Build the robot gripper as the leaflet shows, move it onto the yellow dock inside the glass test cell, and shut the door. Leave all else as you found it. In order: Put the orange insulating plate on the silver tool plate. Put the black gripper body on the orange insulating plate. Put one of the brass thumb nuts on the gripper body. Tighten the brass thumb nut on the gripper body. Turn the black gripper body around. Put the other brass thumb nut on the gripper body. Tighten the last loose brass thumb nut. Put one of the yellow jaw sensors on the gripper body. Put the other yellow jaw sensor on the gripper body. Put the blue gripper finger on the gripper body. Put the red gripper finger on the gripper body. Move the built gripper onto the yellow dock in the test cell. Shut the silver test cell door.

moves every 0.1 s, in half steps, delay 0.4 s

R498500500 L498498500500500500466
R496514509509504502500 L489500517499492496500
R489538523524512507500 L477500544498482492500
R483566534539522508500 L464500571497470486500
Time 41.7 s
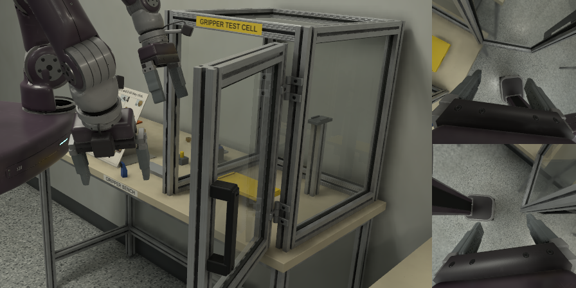C518 R463579459510592539599488504094e415472446 L479565550533591476456493410094e410467546

R480584541547530508500 L454500590498462482500
R480594541548538504500 L447502606500454480500
R481598535545544501500 L443504615500452480500
R481590525536542496500 L440504619502450479500
R481576516525538495500 L440502621506450478500
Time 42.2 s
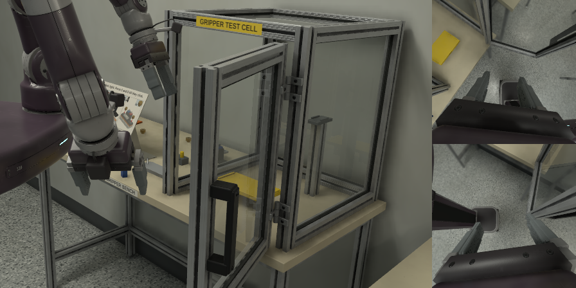C518 R460592465511581558599494489094e428481440 L472565563546587482473494404060e405467544

R486552509513528495500 L439502626508448480500
R492522502503514497500 L437502626510450479500e509506549
L437504626510450481500e503506561
L440504621511452483500
L449506607511456485500
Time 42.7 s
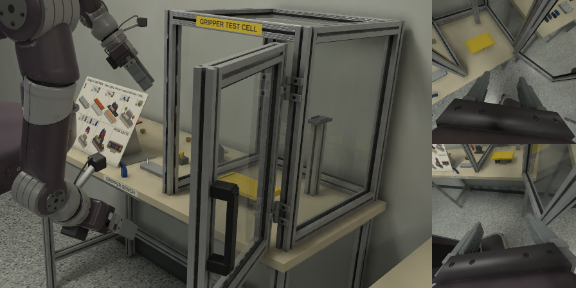C518 R456613472534561572590501457094e443509426 L457565594565575507515497401060e407470546

L458504589512464487500e490514549
L472502559509476492500e493508536
L486500530e498504517
Le500502500
L498498500502498502500
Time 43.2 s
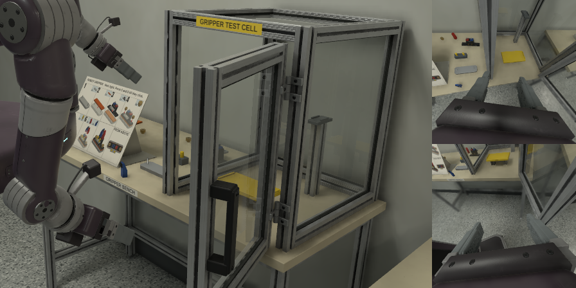C518 R456613472535561571590500456094e443510426 L443567622567563539551499414060e406473562

hold
L500498498
hold
B499502500
B497506500
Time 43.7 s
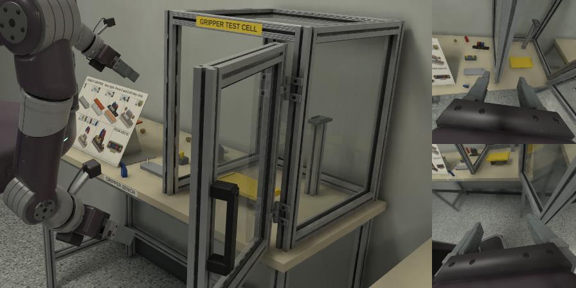C518 R456614472535561571590500456094e443510426 L441567626566562544555500417060e405473564

B495511500
B492518499
B489524499
B486530499
B484535499
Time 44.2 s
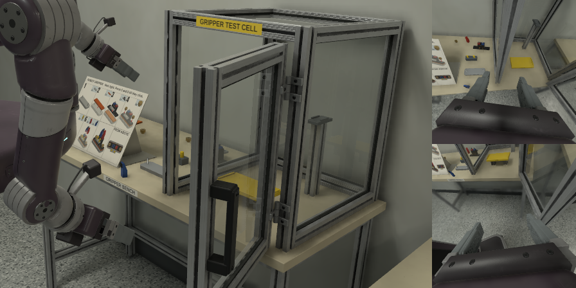C518 R455614473535560571590500456094e442510428 L441567627565562544555501417060e405473566

B482540498
B479545498
B477550498
B475554498
B474557498
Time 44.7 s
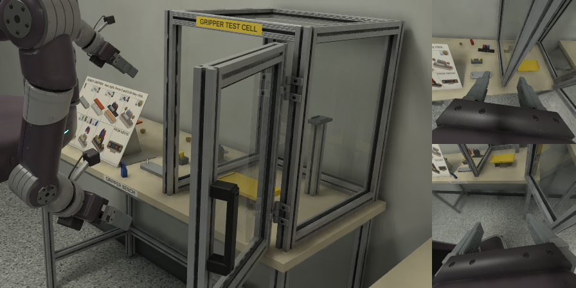C518 R451614491536561571589500455094e438510445 L437567645566562543555500416060e401473583

B472562498
B471564498
B469567498
B469568498
B469569498
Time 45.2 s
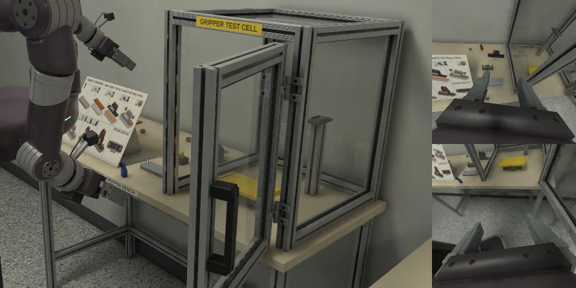C518 R444614520536561571589500455094e430510475 L431567675566562543554500416060e395473613

B468569498
B468570497
B469569497
B469569498
B469566498
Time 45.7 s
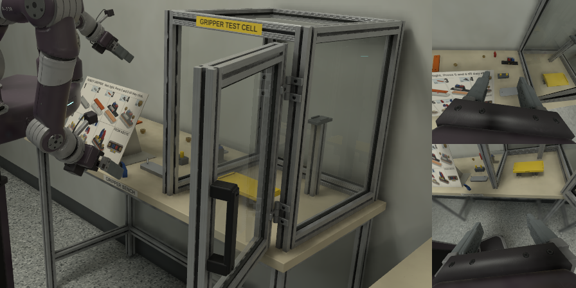C518 R435614558537561571589500454094e421510513 L424567713566562542554500416060e387473651

B470566498
B471563498
B473559498
B474556498
B476552498
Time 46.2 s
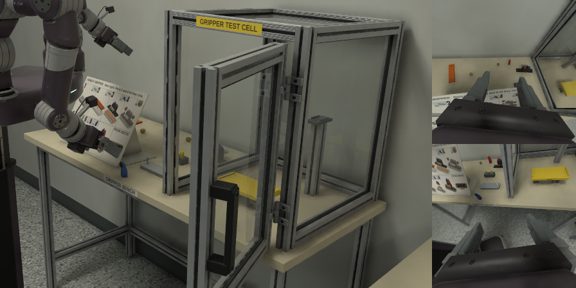C518 R427614596537561570588500453094e413510550 L417567750567562542553500415060e379473689

B478548498
B481542498
B483539499
B485533499
B488527499
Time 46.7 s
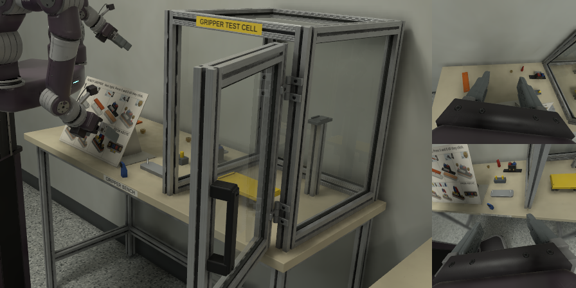C518 R420613626538561570588500453094e406510580 L411567781567562541552500415060e373473719

B490521499
B493515500
B496509500
hold
hold
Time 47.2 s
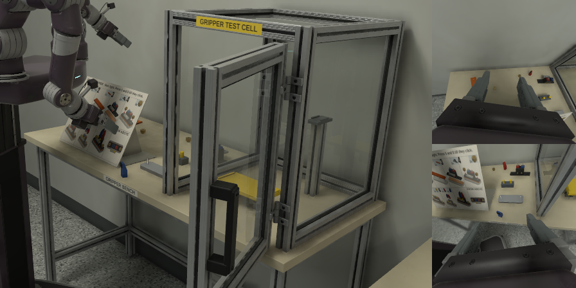C518 R417613643538561570588500452094e402510598 L408567798567562541552500414060e370473736

hold
hold
hold
L497528515497496503500
L496556529495492507500
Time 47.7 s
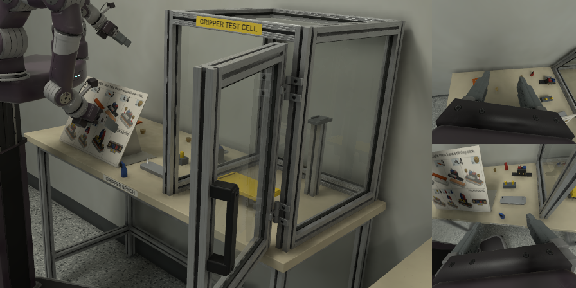C518 R417614645538561570588500452094e402510600 L408567800567562541552500415060e370473739

L495582542494488511500
L493598551493484514500
L491610555489482515500
L489614555489480515500
L489614555489480515500
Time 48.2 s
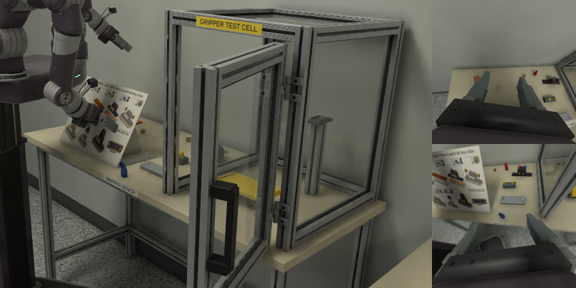C518 R416614645538561570588500452094e402510600 L408577805563566542556500417060e371478749

L489614555489482517500
L489614555489482517500
L491614555489480515500
L491616553488480513500
L491612553488480513500
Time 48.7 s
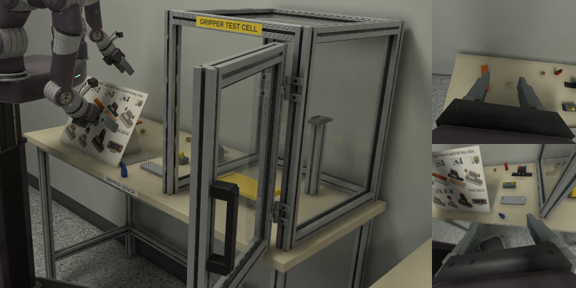C518 R416614645538561570588500452094e402510600 L406607820547578542568499426060e376498771

L489608554488482513500
L491602551488482513500
L493588542490484510500
L493568534493488508500
L494536522497492505500
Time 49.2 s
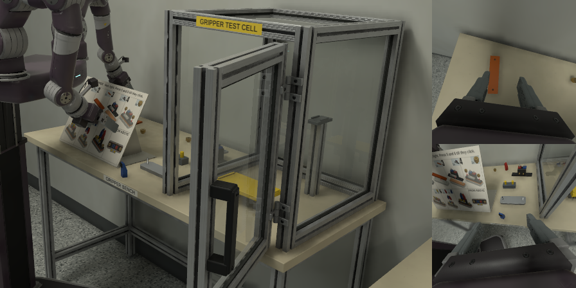C518 R416613645538561570588500452094e402510600 L404637834532587538578499438060e382523787

L496510509
L498498502
hold
L500500500
L500512500
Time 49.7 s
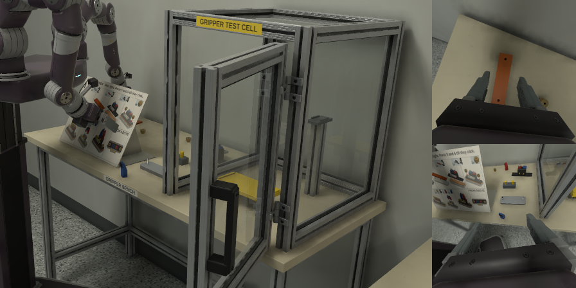C518 R417614646538561570588500452094e402510600 L403653841523591535584500445060e384536793

L500524500
L500536500
L500540498
L500540498502502500500
L500536498
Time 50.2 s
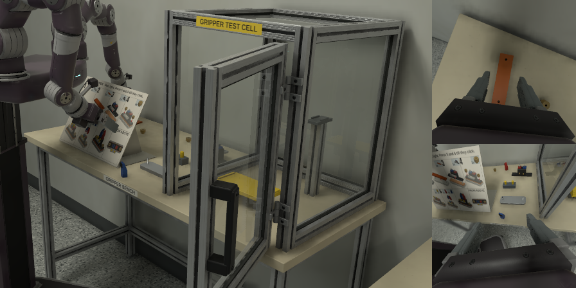C518 R417614645538561570588500452094e402510600 L403655842523591535584500445060e385539793

L500528498
L500522498
L500514500
L498508500
hold
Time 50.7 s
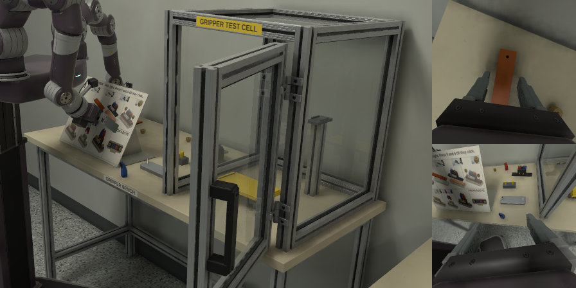C518 R416614645538561570588500452094e402510600 L403666841523591535583500444060e385550794

hold
L500498498500500500460
L500498498500500500460
L500498498500500500460
L500498498500500500490
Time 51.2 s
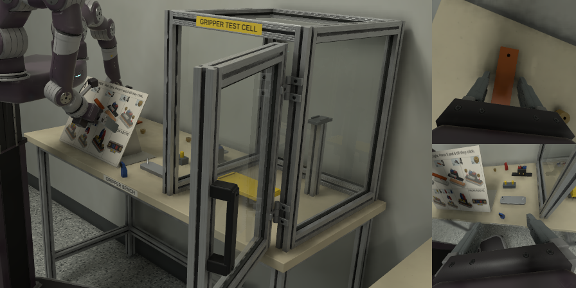C518 R417614645538561570588500452094e402510600 L403668842523591535583500444060e385552793

L500498498500500500490
L500498498500500500490
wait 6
L497496497
hold
hold
hold
L503484495500502500500
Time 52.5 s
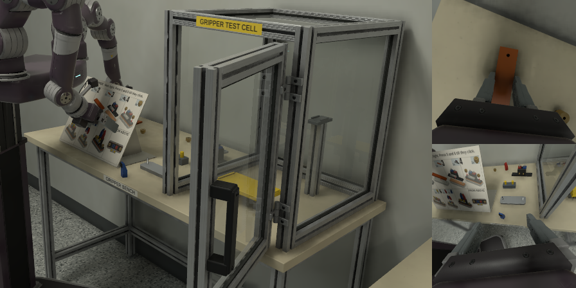C518 R417614645538561570588500452094e402510600 L403668841523591535583500444039e385552793

L510470490500506500500
L526466478500516502500
L545468462500528502500
L567476443500544502500
L586484426500558502500
L594490412500564502500
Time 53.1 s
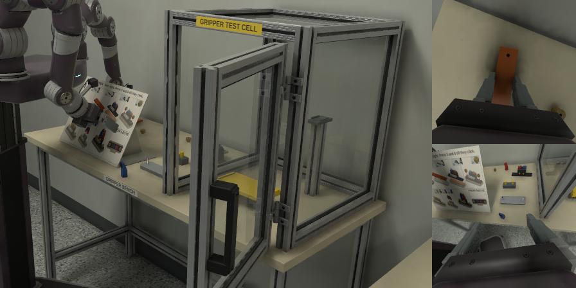C518 R416614646538561570588500452094e402510600 L405664840524591535581500442039e386547793

Re498500500 L596490406502568500500e558484485
L593490398502570498500
L588486395501572496500
L583482390501574496500
L578478385501574494500
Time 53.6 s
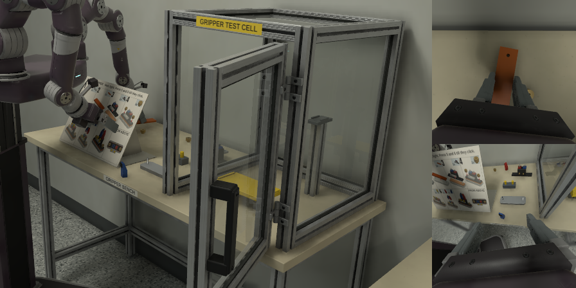C518 R417614645538561570588500452094e401510600 L425660824534591523548504412039e398541788

L571474382501574494500
L565470382500574492500
L558466379498576490500
L549464375498578490500
L541460375499580488500
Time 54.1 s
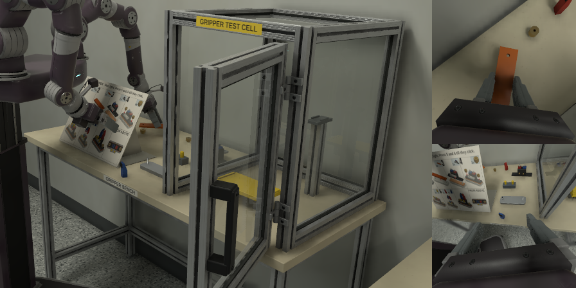C518 R417614645538561570588500452094e401510600 L447656797544590499486506401039e413537780

L535456376499582486500
L528452375497586486500
L519452379497588488500
L510456385500590490500
L504458393500592490500
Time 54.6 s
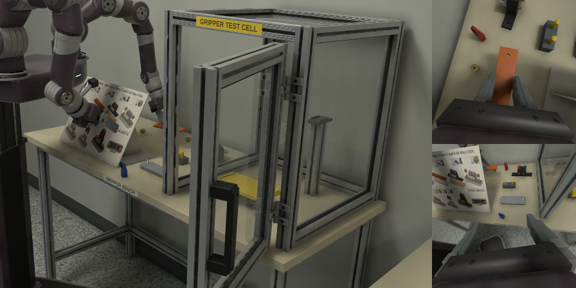C518 R417614645538561570588500452094e401510600 L462647766540587470427511433039e425530768

L497466402502592491500
L492472414504592491500
L488482425507592492500
L486492434509592494500
L486504444511592496500
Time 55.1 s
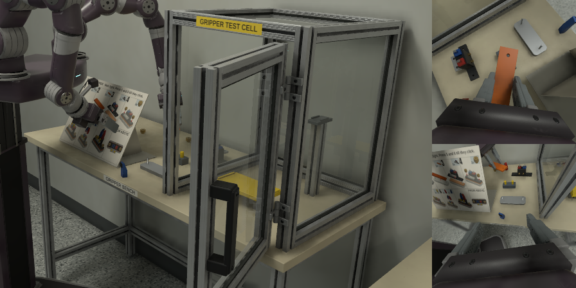C518 R417614645538561570588500452094e401510600 L466636736515584448402520504039e435523752

L488512452511590496500
L487520458514588497500
L489524459516588497500
L490530461516588497500
L492536463516590497500
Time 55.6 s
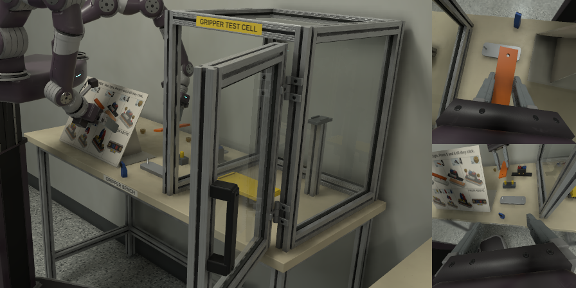C518 R417614645538561570588500452094e401510600 L464635718478588459439521576039e443524733

L492540463514590499500
L492542463514586499500
L491542467514578499500
L492540473512566499500
L496534480508546500500
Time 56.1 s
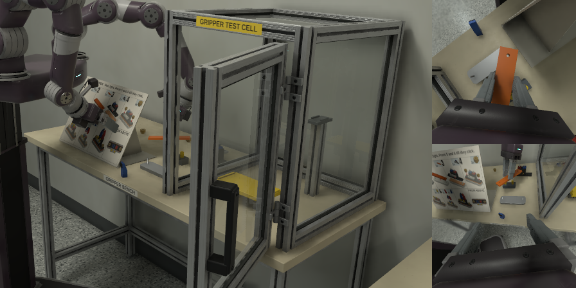C518 R417614645538561570588500452094e401510600 L461643708461592497514509599039e446533711

L497526486504528499500
L497514495500514500500
hold
hold
hold
